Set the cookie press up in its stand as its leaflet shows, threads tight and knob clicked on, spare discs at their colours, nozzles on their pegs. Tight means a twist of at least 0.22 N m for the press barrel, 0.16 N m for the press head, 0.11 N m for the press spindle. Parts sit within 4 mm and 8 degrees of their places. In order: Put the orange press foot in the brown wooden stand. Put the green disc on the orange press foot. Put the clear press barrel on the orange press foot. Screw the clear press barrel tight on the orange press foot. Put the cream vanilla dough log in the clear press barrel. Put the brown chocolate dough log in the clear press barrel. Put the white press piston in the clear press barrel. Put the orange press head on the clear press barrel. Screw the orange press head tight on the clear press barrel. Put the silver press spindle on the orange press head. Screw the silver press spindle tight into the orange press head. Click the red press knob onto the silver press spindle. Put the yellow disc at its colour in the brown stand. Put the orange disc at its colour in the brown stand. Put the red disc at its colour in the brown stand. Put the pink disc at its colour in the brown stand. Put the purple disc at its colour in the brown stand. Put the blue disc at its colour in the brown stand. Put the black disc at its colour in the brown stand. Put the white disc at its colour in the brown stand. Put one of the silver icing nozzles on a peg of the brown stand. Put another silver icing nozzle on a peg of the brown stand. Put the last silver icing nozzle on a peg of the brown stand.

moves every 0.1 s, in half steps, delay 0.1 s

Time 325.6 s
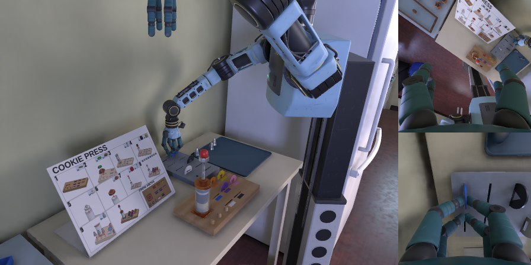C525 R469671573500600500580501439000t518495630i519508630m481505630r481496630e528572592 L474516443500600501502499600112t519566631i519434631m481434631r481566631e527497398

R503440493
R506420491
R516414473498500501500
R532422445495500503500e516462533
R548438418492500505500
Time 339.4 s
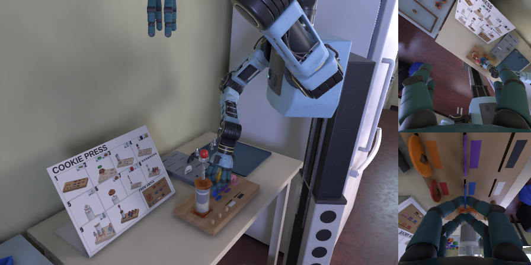C525 R516664491476592468579500439000t519495630i519508630m481505630r481496630e536589580 L474516443500600501502499600112t519566631i519434631m481434631r481566631e527497399

R501490502
hold
hold
R501500502
hold
hold
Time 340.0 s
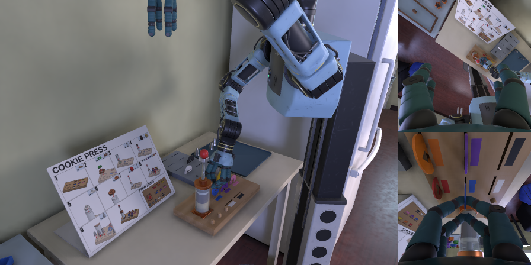C525 R516662491475591468579500439000t519495630i519508630m481505630r481496630e536589581 L474516443500600501502499600112t519566631i519434631m481434631r481566631e527497399

hold
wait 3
R502504499
R501508497
R501514497
R502516496
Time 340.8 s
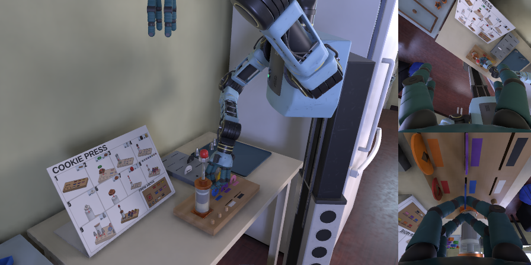C525 R515663491475592468579500439000t519495630i519508630m481505630r481496630e536589581 L474516443500600501502499600112t519566631i519434631m481434631r481566631e527497399

R502512496
R503506498
hold
hold
hold
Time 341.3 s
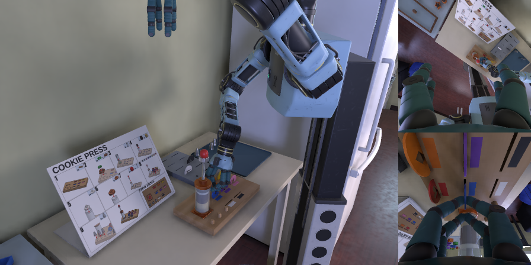C525 R516665490475592468579500439000t519495630i519508630m481505630r481496630e536590579 L474516443500600501502499600112t519566631i519434631m481434631r481566631e527497399

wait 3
R503512501
R504522500
R504522500
hold
hold
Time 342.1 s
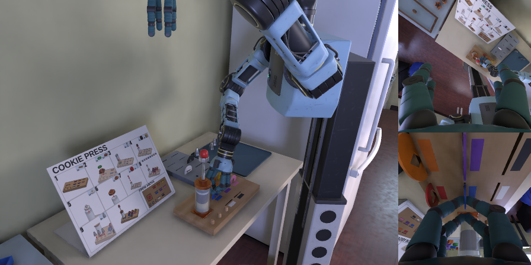C525 R516668490475591468580500439000t519495630i519507630m481505630r481496630e536591579 L474516443500600501502499600112t519566631i519434631m481434631r481566631e527497399

hold
Rt500510496i500482491m500485492r500516492
Rt501500500i500501500m500499500r500499500
Rt500498500i500502500m500502500r500498500
Rt500496500i500504500m500504500r500496500
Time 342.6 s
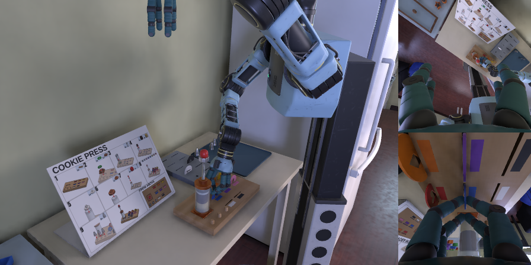C525 R516668490475592468580500439000t519494631i519509631m481507631r481494631e537591579 L474516443500600501502499600112t519566631i519434631m481434631r481566631e527497399

Rt500490500i500509500m500509500r500491500
Rt500489500i500511500r500491500
Rt500492500i500506500m500507500
Rt500497500i500501500r500496500
Rm500502500r500498500
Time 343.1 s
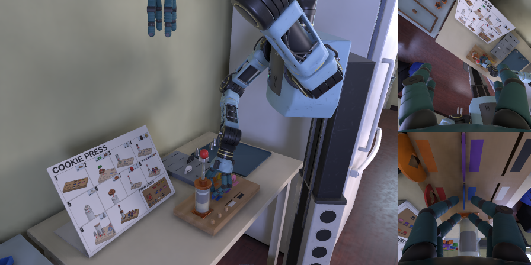C525 R516669490475592468579500439020t519482631i519518631m481515631r481485631e537591579 L474516443500600501502499600112t519566631i519434631m481434631r481566631e527497399

Rt500501500
R501488502
R502470503
R500446504
R498426508502500499500
R488420526505500497500
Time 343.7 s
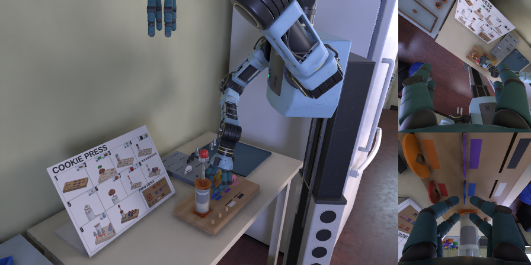C525 R516664490475592468579500439018t519483631i519517631m481516631r481483631e536589580 L474516443500600501502499600112t519566631i519434631m481434631r481566631e527497399

R475424558507500493500
R464440586511500491500
R460460603514500489500e494432563
R458478609516500488500
R455490613518500487500
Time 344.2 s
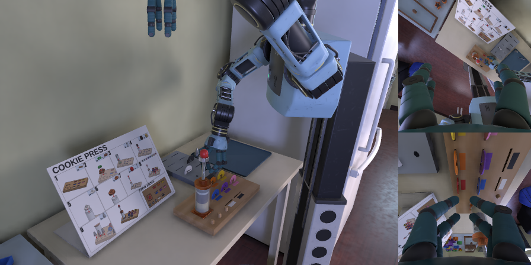C525 R510650503480594474579500439018t519483631i519517631m481517631r481483631e534579591 L474516443500600501502499600112t519566631i519434631m481434631r481566631e527497399

R453498617519500486500
R451504618521500484500
R449508619521500484500
R450512616519500486500
R454514614518500487500
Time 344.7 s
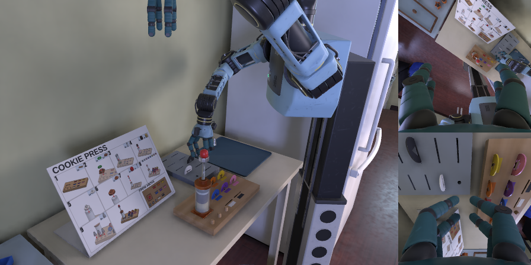C525 R500649529490599487580500439018t519483631i519517631m481517631r481483631e536567601 L474516443500600501502499600112t519566631i519434631m481434631r481566631e527497398

R458516609517500489500
R463518599514500492500
R471522586512502493500
R479526565
R485530545506500499500
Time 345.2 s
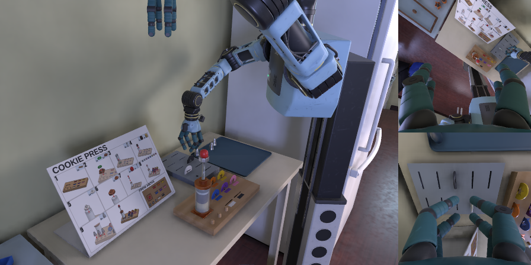C525 R491653553499600498580500439018t519483631i519517631m481517631r481483631e538564604 L474516443500600501502499600112t519566631i519434631m481434631r481566631e527497398

R493526526
R497516511
hold
hold
hold
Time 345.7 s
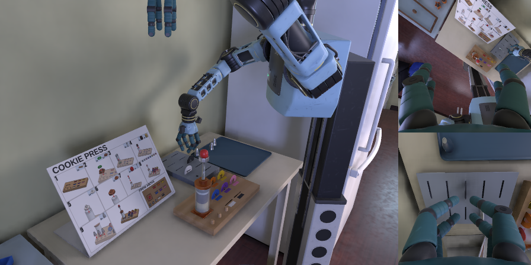C525 R488658559500600501580501439018t519483631i519517631m481517631r481483631e537565603 L474516443500600501502499600112t519566631i519434631m481434631r481566631e527497398

hold
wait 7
R501518494t500502499i500498499m500498499r500502499
R502538492t500505499i500493498m500492498r500508498
R503550493t500501500i500498500m500498500r500502500
R502550496t500504499i500494498m500493498r500507498
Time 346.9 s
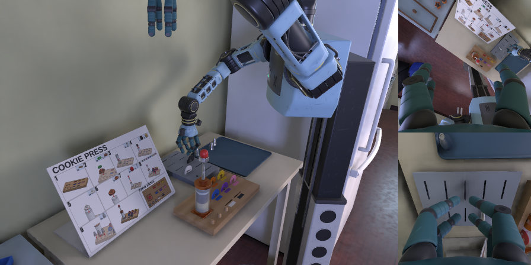C525 R488662558500600501580501439012t519486630i519514630m481513630r481487630e537566602 L474516443500600501502499600112t519566631i519434631m481434631r481566631e527497398

R504544500t500499501i500502502m500503502r500497502e489516483
R504536500m500503501r500497501
R504522500i500503502
R503512501
hold
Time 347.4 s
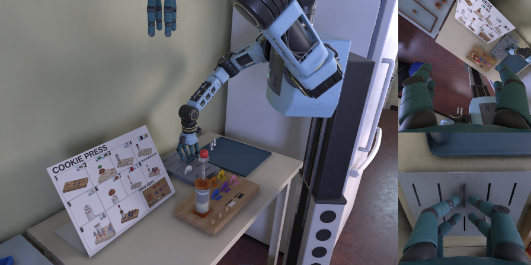C525 R489671558500600501580501439013t519486631i519514631m481515631r481485631e535570598 L474516443500600501502499600112t519566631i519434631m481434631r481566631e527497398

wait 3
R502498499
hold
hold
Rt500505500i500494500m500495500r500505500
hold
Rt500505500
Rt500505500i500494500m500495500r500505500
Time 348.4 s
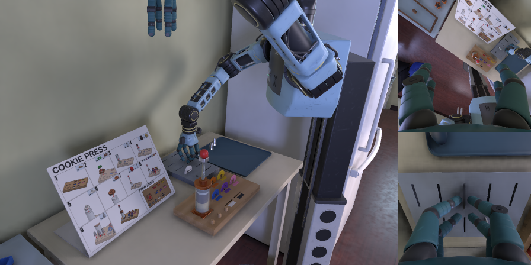C525 R489671558500600501580501439007t519489631i519511631m481512631r481487631e535570598 L474516443500600501502499600112t519566631i519434631m481434631r481566631e527497398

Rt500505500i500494500m500495500r500505500
Rt500503500i500498500m500495500r500505500
Rt500500499i500500499m500495500r500505500
Rt500509496i500486493m500489495r500511495
Rt500517491i500474485m500478487r500522487
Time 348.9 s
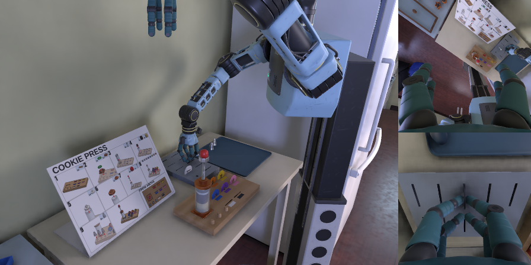C525 R489671558500600501580501439000t519492632i519509632m481507631r481493631e535570598 L474516443500600501502499600112t519566631i519434631m481434631r481566631e527497398

Rt500522487i500466477m500471478r500529478
Rm500472480r500528480
Rt500521488m500472480r500528480
R502486499
R503466498
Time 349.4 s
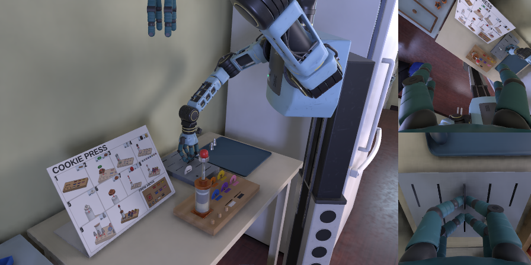C525 R489671558500600501580501439000t519494630i519507631m481505630r481495630e535570598 L474516443500600501502499600112t519566631i519434631m481434631r481566631e527497398

R502442496
R500424493
R506418472497500502500
R518422439493500504500
R533436409490500506500
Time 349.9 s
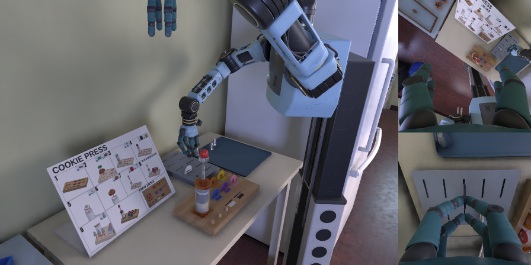C525 R489659557499600500579501439000t519494630i519507631m481505630r481495630e537565602 L474516443500600501502499600112t519566631i519434631m481434631r481566631e527497398

R544450390486500508500
R555464385485500510500
R564474387483500511500
R570484393483500511500e492522484
R579492396481500512500
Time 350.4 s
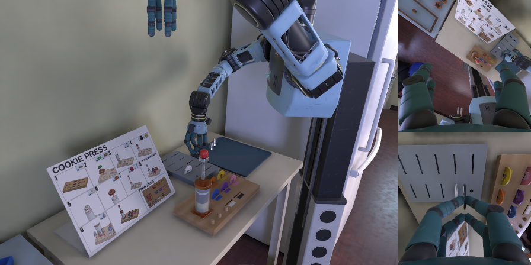C525 R498648534492599491579501439000t519494630i519507631m481505630r481495630e536566602 L474516443500600501502499600112t519566631i519434631m481434631r481566631e527497398

R583498399481500512500
R586500399481500512500
R589502402482500513500
R594506408484500512500
R598514415484500512500
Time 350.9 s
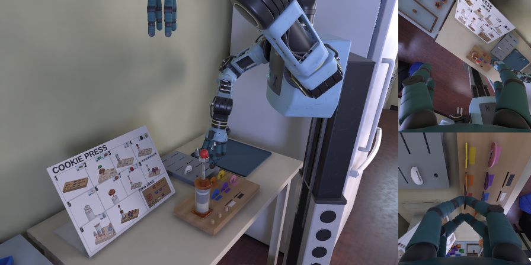C525 R515648512483596479579501439000t519494630i519507631m481505630r481495630e536575596 L474516443500600501502499600112t519566631i519434631m481434631r481566631e527497399

R597526425485500510500
R588536440488500507500
R573546459492498505500
R552548474493498504500
R530546488
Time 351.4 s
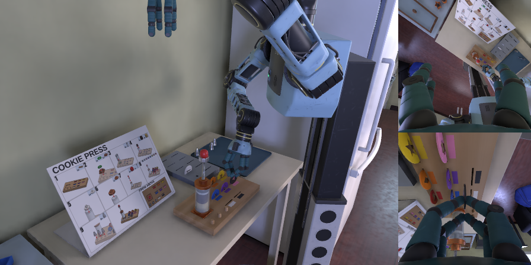C525 R534654496476592470579501439000t519494630i519507631m481505630r481495630e541588587 L474516443500600501502499600112t519566631i519434631m481434631r481566631e527497399

R514534496498500501500
R504520500
R503508501
hold
hold
